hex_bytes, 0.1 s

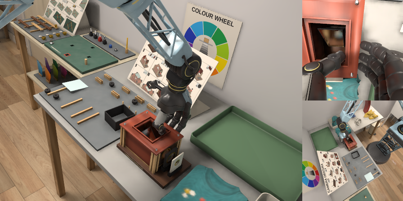R 123 644 730, -2 100 7, 71 -3 70, 29, tips 0 -28 176, 30 25 178, 0 24 178, -30 24 179. Camera 768, 6 59 81, 100 -10 0

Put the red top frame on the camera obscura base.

7FF7FF800800800800CE880080080080080C80280080C802800800800
